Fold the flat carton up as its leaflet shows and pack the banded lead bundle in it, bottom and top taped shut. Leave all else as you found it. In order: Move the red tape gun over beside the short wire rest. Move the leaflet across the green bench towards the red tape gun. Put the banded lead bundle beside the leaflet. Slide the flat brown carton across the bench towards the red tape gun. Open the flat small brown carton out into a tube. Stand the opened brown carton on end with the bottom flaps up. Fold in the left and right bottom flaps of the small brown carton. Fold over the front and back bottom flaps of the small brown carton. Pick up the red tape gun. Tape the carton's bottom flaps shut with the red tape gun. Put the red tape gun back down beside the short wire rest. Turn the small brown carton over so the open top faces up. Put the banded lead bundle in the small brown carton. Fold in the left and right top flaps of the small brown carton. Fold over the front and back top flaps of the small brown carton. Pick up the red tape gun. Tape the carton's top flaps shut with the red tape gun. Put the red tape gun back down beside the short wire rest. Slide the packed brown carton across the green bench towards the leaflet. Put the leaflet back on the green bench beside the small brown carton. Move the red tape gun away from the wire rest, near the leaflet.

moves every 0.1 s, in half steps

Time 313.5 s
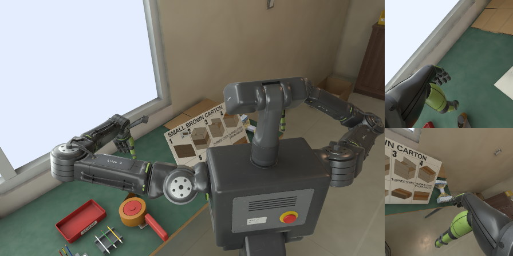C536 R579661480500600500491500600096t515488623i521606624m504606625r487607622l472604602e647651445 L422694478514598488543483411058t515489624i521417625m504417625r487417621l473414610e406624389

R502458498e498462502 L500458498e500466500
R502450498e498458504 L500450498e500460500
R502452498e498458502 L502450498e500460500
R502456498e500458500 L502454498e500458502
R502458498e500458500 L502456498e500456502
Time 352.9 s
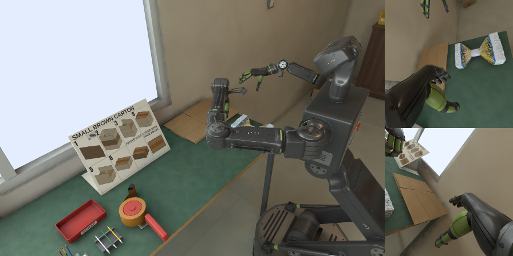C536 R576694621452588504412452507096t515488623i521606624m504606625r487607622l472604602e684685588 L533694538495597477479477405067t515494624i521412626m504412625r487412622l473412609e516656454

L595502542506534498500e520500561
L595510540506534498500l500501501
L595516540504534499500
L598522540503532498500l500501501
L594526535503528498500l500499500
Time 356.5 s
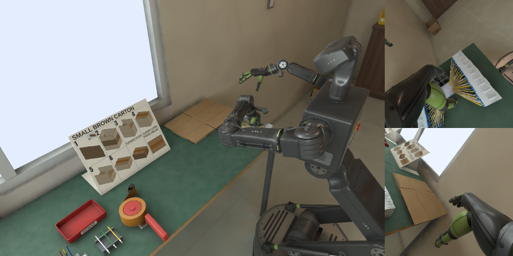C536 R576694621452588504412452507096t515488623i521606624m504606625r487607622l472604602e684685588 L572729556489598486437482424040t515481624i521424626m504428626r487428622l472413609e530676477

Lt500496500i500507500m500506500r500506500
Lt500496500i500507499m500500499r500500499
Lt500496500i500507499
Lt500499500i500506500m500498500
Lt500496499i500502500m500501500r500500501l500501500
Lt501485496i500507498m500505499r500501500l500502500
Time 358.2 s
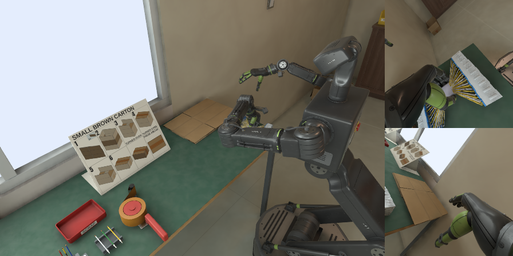C536 R576694621452588504412452507096t515488623i521606624m504606625r487607622l472604602e684685588 L571726556489598486438482424028t516475624i520432625m504432625r487432621l472420609e529675477

L454428465500478500500
L433464448500468500500e458476437
L420484441500464500500e458484424
L420488444500464500500t501473491l500502500e465490423
L423490444500464500500e472496426
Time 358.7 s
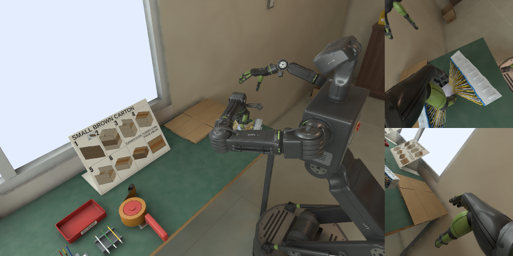C536 R576694621452588504412452507096t515488623i521606624m504606625r487607622l472604602e684685588 L554716543493599484461483409028t516475624i520432625m504432625r487433621l472421609e519669459

L423490441500462500500e476494425
L423488438500462500500e479488422
L422486440500464500500
L422488440498464501500
L420490441498464501500
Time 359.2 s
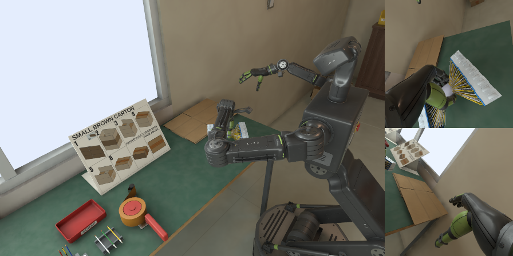C536 R576694621452588504412452507096t515488623i521606624m504606625r487607622l472604602e684686588 L533714527499599483495483402028t516475624i520432625m503432625r487433621l472422609e514667438

L416494442500464500500
L411496443500464500500
L407496446500464500500
L403496449500464500500e504490451
L403498452498466501500e505490461
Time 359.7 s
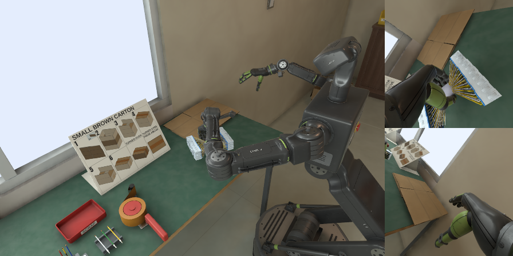C536 R576694621452588504412452507096t515488623i521606624m504606625r487607622l472604602e684686588 L511714513505599484525483405028t516475624i520432625m503432625r487433621l472422609e514665421

L403500454498468501500e503490472
L401502459500468500500
L402502463501468502500
L404504466500470503500t500473491i500518494r501501500
L404508466498470501500
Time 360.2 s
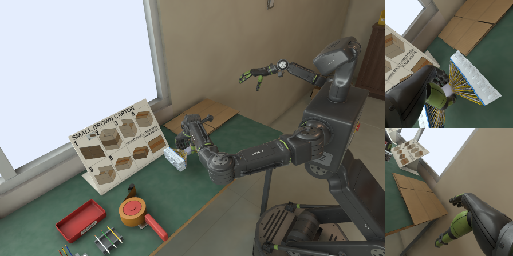C536 R576694621452588504412452507096t515488623i521606624m504606625r487607622l472604602e684686588 L482715501510598486555483418028t515475624i521432625m503432625r487433621l472422609e515665416

L404510469500472500500
L402514470501474502500
L405526473500482503500
L417538479500492503500
L450538491
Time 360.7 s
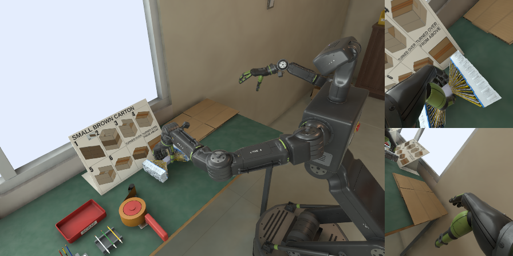C536 R576694621453588504412452507096t515488623i521606624m504606625r487607622l472604602e684686588 L456722494513598488570482431028t515475624i521432625m504432625r488432621l473422609e514667423

L482528499
L498520504e500504510
L501516502
Lm501508497l498501500
hold
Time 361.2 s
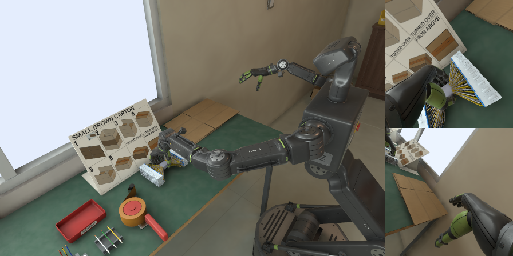C536 R576694621452588504412452507096t515488623i521606624m504606625r487607622l472604602e685685588 L454728494512599488570483430028t515475624i521432625m504432625r488432621l473422609e514669426

L502498499
Ll498502501
hold
hold
Rt500511501i500489501m500488500r500488500l500491505 L502498499t500486497i500509498m500504499r500501500l499501500
Lt500499500i500500501m500501500r500500501l500500499
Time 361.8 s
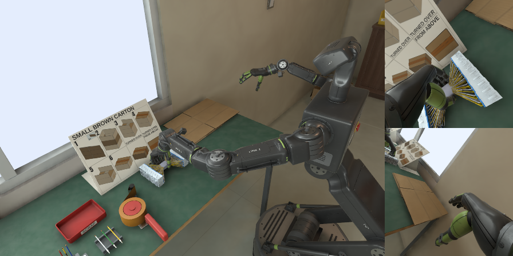C536 R576694621452588504412452507091t515494624i521599626m504600625r488600622l472600605e685686588 L454729494511599488570483430029t515476624i521432625m504432625r488433621l473422609e514669426

Rt500513501i500487500m500488500r500489500l501491504 Lt500502500i500498500m500498500r500498500l500497499
Rt500512500i500489500m500488500r500488500l501491503 Lt500503500i500496500m500496500r500495500l500496500
Rt500512500i500488500m500488500r500488500l500491502 Lt500509500i500490499m500491500r500490500l499489500
Rt500512500i500488500m500488500r500488500l500483502 Lt500514500i500486500m500487501r500488500l500493501
Rt500511500i500488500m500488500r500488500l500486501 Lt500510500i500490500m500490500r500489500l500497500
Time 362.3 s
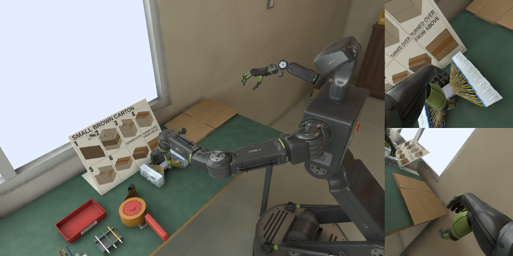C536 R576694621452588504412452507054t515512625i521580625m504581625r488582622l472581610e685686588 L454728494512599488570483430053t515488624i521419625m504421625r488421621l472412609e514669426

Rt500510500i500488500m500488500r500488500l500488500 Lm500494500l500502500
Rt500509500i500488500m500488500r500488500l500490500
Rt500509500i500493500m500489500r500489500l500496500 Ll500501500
Rt500509500i500495500m500495500r500495500l500495500 Lt500499500
Rt500502500r500497500
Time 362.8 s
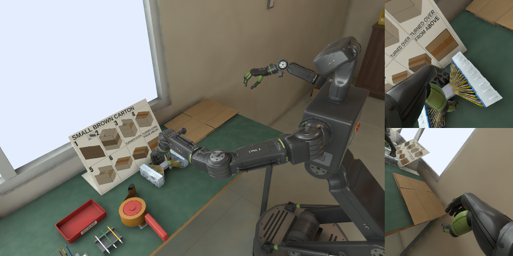C536 R576694621452588504412452507026t515526625i521567625m504566625r488567622l472569609e684686588 L454729494512599488570483430058t515490624i521417625m504417625r488417621l473414609e514669426

Rt501511497i500491498m500496499r500499500
Rt500504499i500498499m500498499
Rt501511497i500495499m500496499
Rt500498501i500502501m500500501
Rt500504499i500497500m500498500
Rt499495502i500503501m500502501
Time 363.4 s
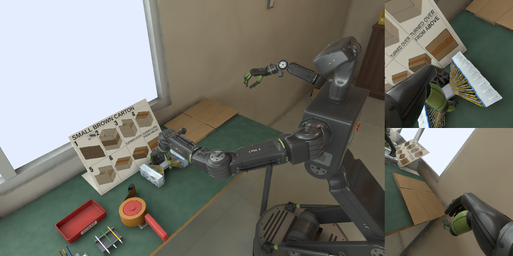C536 R576694621452588504412452507014t516533623i521561625m504563625r488566622l472568609e684686588 L454729494512599488570483430057t515489624i521417625m504417625r488417621l473415609e514669426

R491504502 L503476498
R473514508m500502500 L506434498
R462520513 L515410509504500502500
R457522514t500499500 L527416527511504507500
R457522514 L540440550517508512500
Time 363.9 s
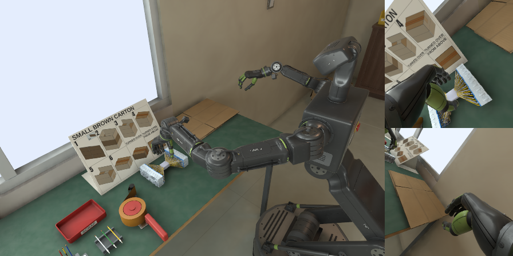C536 R567699624453588503412453507020t515529624i521564625m504565625r488566622l472568609e676689589 L458712498508599493569489428057t515489624i521417625m504417625r488417621l473415609e514664423

R457520514 L549464568522510518500e502498486
R458518515 L553484580525512519500e502508496
R457518516 L549490581525512519500e502516503
R457520516 L540494583525512519500e501520517
R457520516 L530498589528512519500e499522531
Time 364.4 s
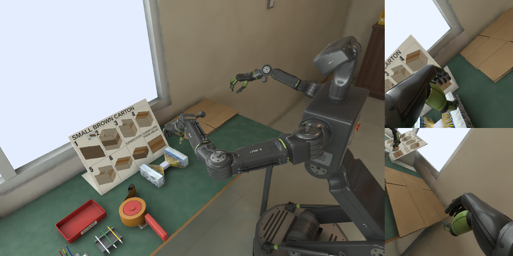C536 R555705628453588503412453507021t515529624i521564625m504565625r488566622l472568609e662693589 L469708522490598515560518422057t515489624i521417625m504417625r488417621l473415609e514667422

R460520517 L513506594525510519500
R460522514 L498514594522508515500
R458520515501500502500 L485516591521508514500
R458520515 L477518587520508515500
R463518514 L475516578517508515500
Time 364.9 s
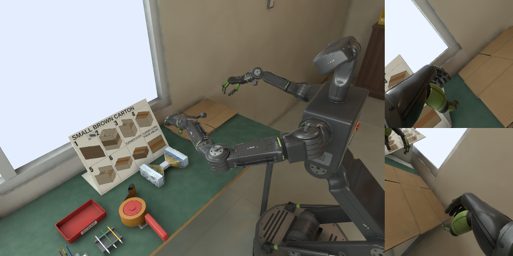C536 R543711633452588503412452506021t515529624i521564625m504565625r488566622l472568609e648693588 L465712548479591535549541423057t515489624i521417625m504417625r488417621l473415609e515674439

R470512511 L478512563514506512500
R481506505 L484506538510504510500
R493500501 L493500513
hold
R500496497500500500500
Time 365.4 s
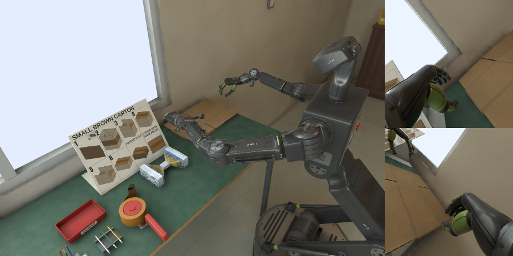C536 R540713635452588504413452506021t515529624i521564625m504565625r488566622l472568609e642692587 L462713555475588541545548424057t515489624i521417625m504417625r488417621l473415609e517676448

hold
R500498497
R503508498 L504508499499504498500t500488500i500512500m500512500r500512500l500512500
R505526496 L506520501499514498500
R503540495 L506528501500520500500t500489500i500512500m500512500r500512500l500511500
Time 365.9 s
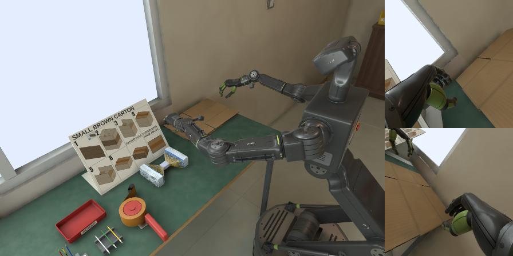C536 R540717634452588503412452507021t515529624i521564625m504565625r488566622l472568609e642694587 L463717556478588542540547421037t515479624i521427626m504428625r488427621l473425609e517675449

R501546494 L506536501501522502500t500490500i500506500m500505500l500505500
R499550496 L508548501503522500500t500497500i500506500m500505500r500505500l500505500e528560529
R499544496 L508552501502516499500t500497500i500505500m500505500r500505500l500505500e533560535
R498534497 L508548501500508500500t500498500i500503500m500501500
R496522495 L508532504t501489497i500506498m500502499
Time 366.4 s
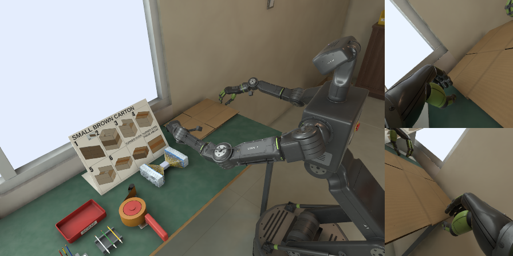C536 R539729634452588503412452507021t515529624i521564625m504565625r488566622l472568609e640698583 L465729557485588545529548417023t515473624i521435626m504434625r488435621l473432609e523686456

R493508491 L511514507t500497499i500502499
R492500486 L512502508t501493498i500505499m500504499
R493496488 L511496507t501491498i500505499m500504499
R495496491 L508496504t501492498
R498496494 Lt500507502i500495501m500498501
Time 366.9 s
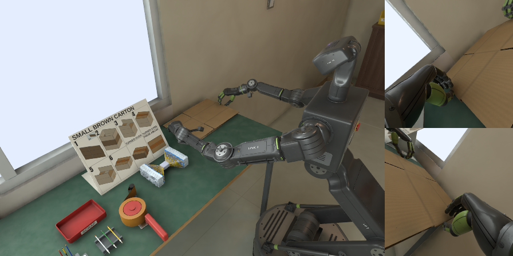C536 R538730632452588503412452506022t514528624i521564625m504565625r488566622l472568609e639699583 L466730559484588545529548417006t515461622i521442624m504438624r488435621l473433609e524687458

Lt500512504
Lt501514504
Rt502502500 L503500498500502500500t501511503
Lt502509501
Rt503502500
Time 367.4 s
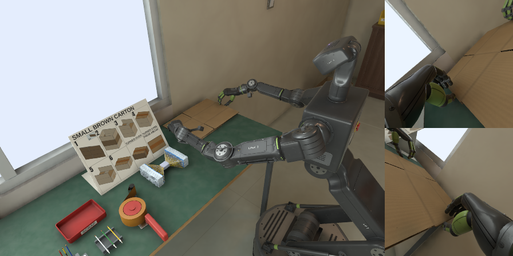C536 R538730632452588503412452506022t514528625i521564625m504565625r488566622l472568609e639699582 L466730559484588546528548417021t514471625i521436625m504435625r488435621l473433609e524687458

Rt503502500
R499496496 L505502496t502507501
R498496494t503502500
R498498494 L506504498t503506501
Rt503503499
hold
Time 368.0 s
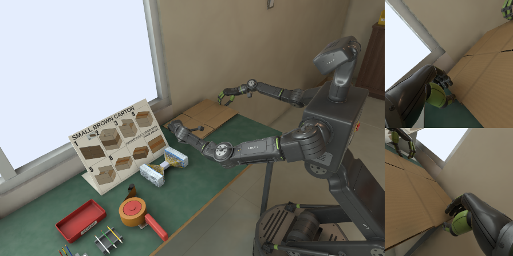C536 R537730631452588504412452506022t514528625i521564625m504565625r488566622l472568609e639699582 L467729559484588545528548417022t514472624i521436625m504435625r488435621l473433609e524687458

Rt504504499 Lt504505501
hold
R503496490500496500500 L511502491500502500500
R512494480500490500500 L524500481500508500500t505505501
R524494466500482500500t504505499 L537500466500516500500t505504501
R535496454498474501500 L547500450500522497500t505503501
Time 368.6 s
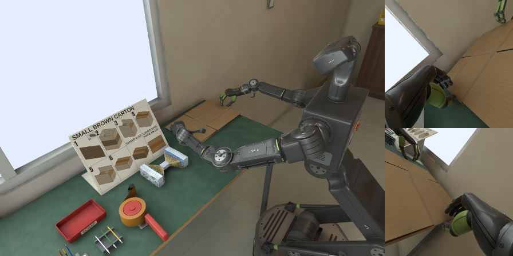C536 R541729627452588499412452498022t514528624i521564625m504565625r488566622l472568609e642700583 L472729554487588546521548415024t514474625i521436625m504435625r488435621l473433609e523689451

R539496446498470501500 L554502439500526497500t505502501
R539498443500468500500 L557502440500528500500t505501501e497514431
R540498441500466500500t504505500 L555502441500528500500t505500501
R538498439498466501500e528504503 L555502441500528497500
R537498437498466501500 L556502438500528497500t505499500
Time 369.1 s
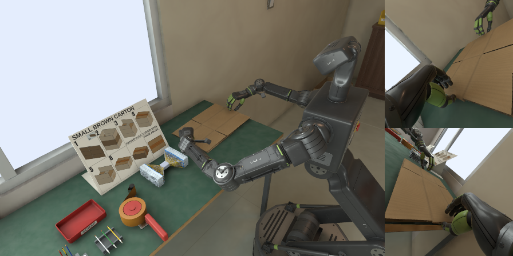C536 R551729613454588487416452475022t515527625i521564625m504565625r488566622l472568609e651702583 L484729540497588548502548412024t514474625i521436625m504435625r488435621l473433609e522692432

R536498436500466500500 L556504435500528497500t506499500
R533498436499466498500 L555504434500528497500t506498499
R533498436497466500500t503507498 L553502435500528497500
R533500436497466500500 L550502435500528497500t506497499e508498453
R535498434498466501500t503508498 L553502435500528497500t506496500e507494454
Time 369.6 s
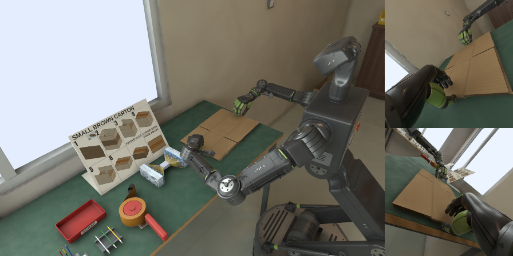C536 R562729596461588473429453448023t516527625i521564625m504565625r488566622l472568609e656703582 L499729521511588547478548415024t516475625i521436625m504435625r488435621l473433609e524693417

R533498436498466501500 L553504435499528498500t505495500
R532498434498466501500t502509498 L553502432499530498500t505494499
R528498439497470500500 L547502437500526497500
R523498449497474500500t501510498 L539502449500522497500t504493499
R518498468500482500500 L523502461500516497500
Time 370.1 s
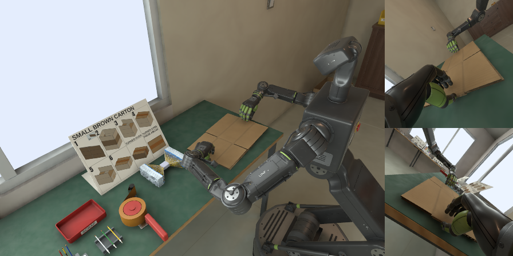C536 R570729581470588463444452432023t517527625i521564625m504565625r488566622l472568609e659705581 L510729505521588543460547421021t517471624i521436625m504435625r488435621l473433609e527692405

R515496493t501510498 L505500473
R513476510t500509498 L494480482
R510444513 L490444487t500499500
R507440509t498496501 L493436491t497502500e490468487
R505468503t498493501 L498464494t496503500
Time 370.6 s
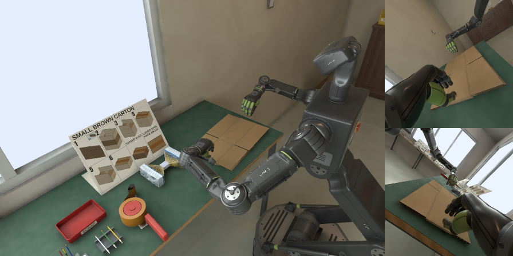C536 R572720583470588463446452431015t516535623i521564625m504565625r488566622l472568609e660702584 L508720501522588542459548422018t518468624i521436625m504435625r488435621l473433609e526687402

R503490500 Lt497503500
Rt499496501
hold
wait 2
R503500500 L503498500
hold
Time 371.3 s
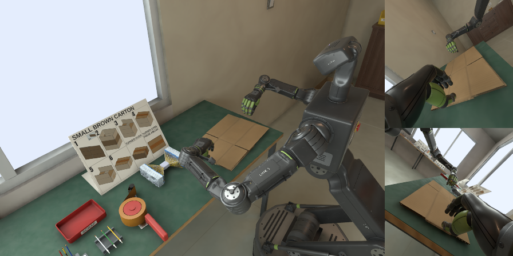C536 R572720584470588463446452431021t515529625i521564625m504565625r488566622l472568609e660701584 L508720501522588542459548422021t516471624i521436625m504435625r488435621l473433609e526687402

hold
hold
R495500504 L490498487487506510500t499513500i500487500m500488500r500487500l500488500
R489506509 L479500476475510517500t499525500i500477500m500476500r500477500l498477499
R488512507 L475502471472510520500t500534500i500466500m500468500r500468500l499470495
R492516503 L476504470471512521500t501527500i500473500m500474501r500475500l500477494
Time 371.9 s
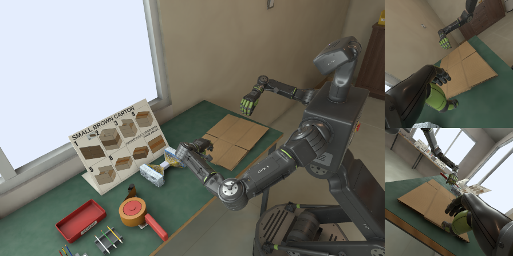C536 R571721585470588463446452431021t515529625i521564625m504565625r488566622l472568609e657701584 L505720497517594531452535420054t515487625i521419626m504419625r488418622l472415609e524683404

R498518501500500500500 L476502470469512519500i500484499m500481500r500484500l501486494
R502522499 L479504471469512519500t500509498i500493498r500492500l500493496
R502522496 L479516471471512521500r500494500l500497498
R502520496 L480528475474510518500
R502516499 L488540484483506511500l500501501
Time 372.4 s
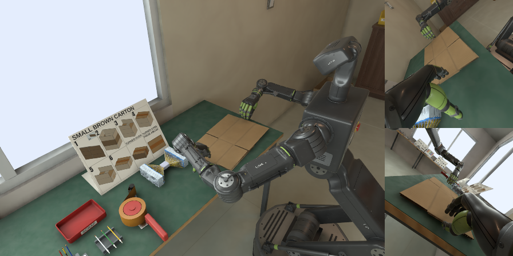C536 R570727585470588462446452431021t515529625i521564625m504565625r488566622l472568609e657703582 L497725488500600500439500421096t515512623i521395624m504394626r488394622l472396602e520679409

R499512498 L499544496
R494506492 L507530505l500500501
R492502486 L511510511l500499500
R490500485 L511500511
R492498486 L509500508
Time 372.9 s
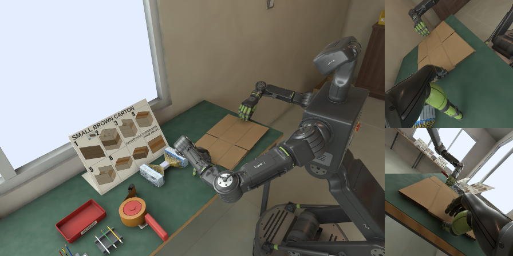C536 R568730583470588462446452431021t515529625i521564625m504565625r488566622l472568609e656705581 L498731489498600498438497421096t515513623i521395624m504395626r488393622l472396602e521681410

Lm500498499
Lm500497499r500499499
Rt500503499 Li500498500m500496499
Rt500504499 Lm500495499
Lr499498499
